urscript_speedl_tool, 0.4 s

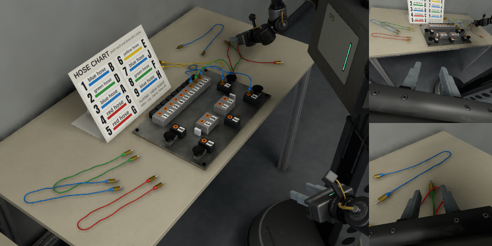R 261 1173 1922, -53 50 68, 79 0 61, 40. L 310 903 751, -44 50 75, 86 0 50, 40. Base. Camera 1232, 1 67 74, 100 -1 0

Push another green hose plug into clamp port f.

speedl(in_tool([-0.022, -0.006, 0.067, -0.02, 0.00, 0.01]), a=5) # right
rq_move(196) # right
speedl(in_tool([0.000, 0.000, 0.000, 0.00, 0.00, 0.00]), a=5) # left
rq_move(161) # left
set_base([0.000, 0.000, 0.000])
